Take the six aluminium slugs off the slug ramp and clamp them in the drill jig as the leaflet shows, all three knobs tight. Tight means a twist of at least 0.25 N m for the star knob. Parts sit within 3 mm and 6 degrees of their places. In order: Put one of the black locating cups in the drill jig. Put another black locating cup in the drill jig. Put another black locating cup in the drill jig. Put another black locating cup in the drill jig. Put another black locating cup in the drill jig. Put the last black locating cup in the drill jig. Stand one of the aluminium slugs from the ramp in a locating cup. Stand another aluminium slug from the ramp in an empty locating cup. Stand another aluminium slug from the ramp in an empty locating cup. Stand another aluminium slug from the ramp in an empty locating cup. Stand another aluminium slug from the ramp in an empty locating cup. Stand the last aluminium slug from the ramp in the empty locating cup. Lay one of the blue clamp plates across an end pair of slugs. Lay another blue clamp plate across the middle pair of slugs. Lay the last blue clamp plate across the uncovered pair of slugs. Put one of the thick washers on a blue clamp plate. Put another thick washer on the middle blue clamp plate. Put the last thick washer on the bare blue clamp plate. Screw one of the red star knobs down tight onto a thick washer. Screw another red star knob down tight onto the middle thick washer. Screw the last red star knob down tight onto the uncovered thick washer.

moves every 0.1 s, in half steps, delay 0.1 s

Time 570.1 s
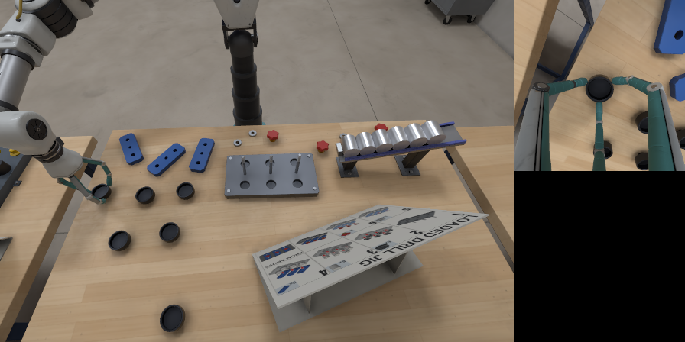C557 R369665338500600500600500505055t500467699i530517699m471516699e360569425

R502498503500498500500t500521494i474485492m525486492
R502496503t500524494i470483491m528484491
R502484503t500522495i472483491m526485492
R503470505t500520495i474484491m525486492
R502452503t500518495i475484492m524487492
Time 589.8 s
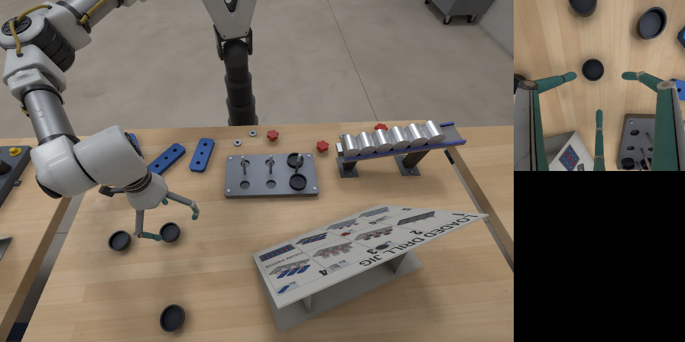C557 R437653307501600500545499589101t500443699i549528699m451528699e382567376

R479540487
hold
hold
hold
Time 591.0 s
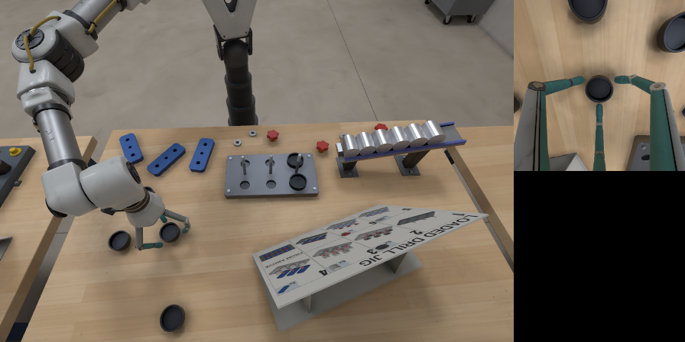C557 R433666305500600500545500589061t500464699i532519699m468519699e383573377

R498498501500500500500t500508498i490494498m510494498
Rt500503500i498499500m502499500
R499494503t500504501i497498501m503498501
R500480504t500506499i490494498m511494498
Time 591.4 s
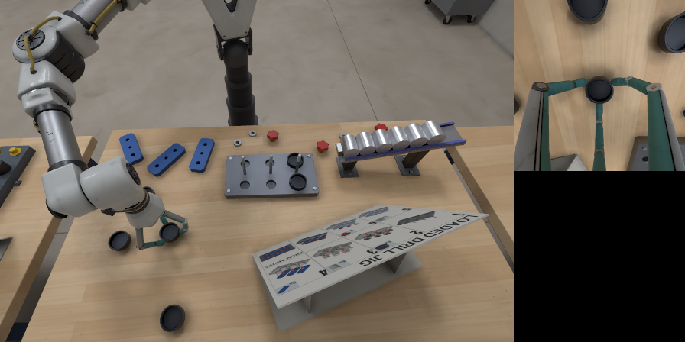C557 R433666305500600500545500589054t500467699i529517699m470517700e383573377

R501464506t500517495i476486492m525486492e493480500
R501440506t500523493i470483489m531482489
R503426505t500519495i474485492m526485492
R503436505t500516496i477487493m524487493
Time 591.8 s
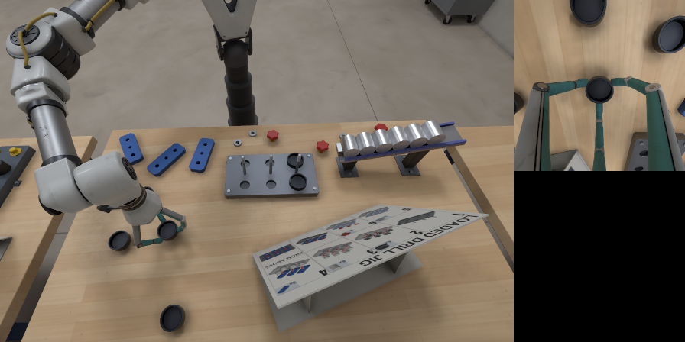C557 R433659305500600500545500589050t500469698i527516699m472516699e381569377

Rt500515496i478487493m522488493
Rt500514497i480488494m521488494
Rt500513497i480489494m520489494
hold
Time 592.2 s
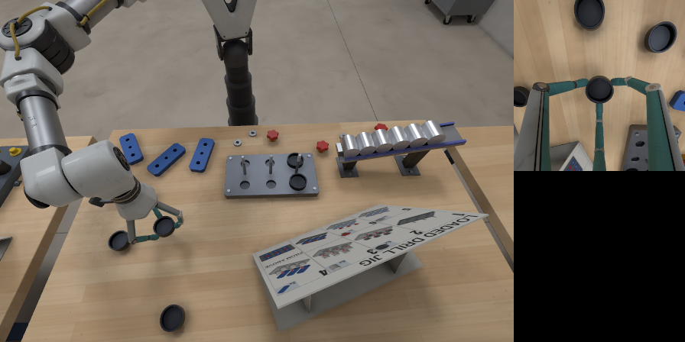C557 R433655305500600500545500589050t500469698i527516699m472516699e381567377

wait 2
R533492518500494500500
R567488533500486500500
R606486552498476501500
R629486564498468501500
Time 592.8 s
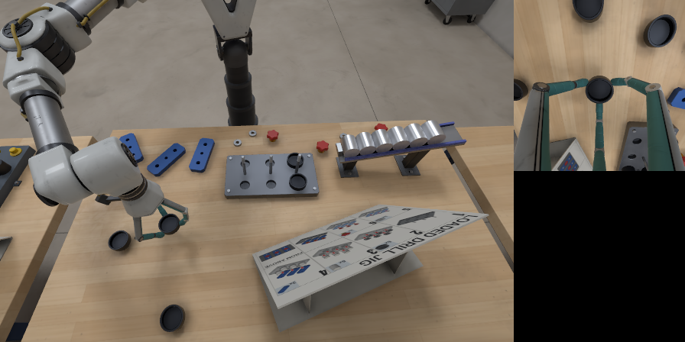C557 R440654308500600500540500592050t500469698i527516699m472516699e383567376

R642486570500460500500
R649486573500454500500
R649482573502450499500
R647478574500448500500
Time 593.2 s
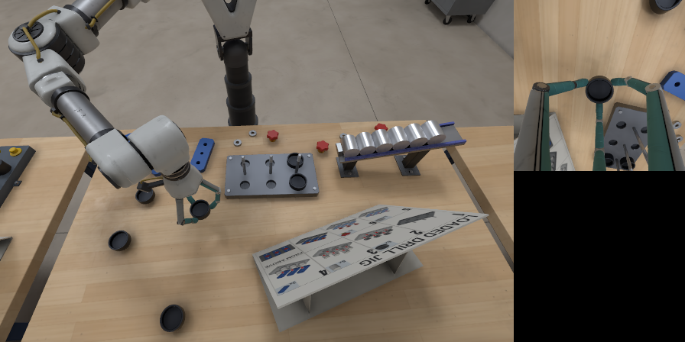C557 R462653319500600500518500598050t500469698i527516699m472516699e391568372

R644478576500448500500
R642482577500448500500
R644484576500450500500e588496472
R643486572502454499500
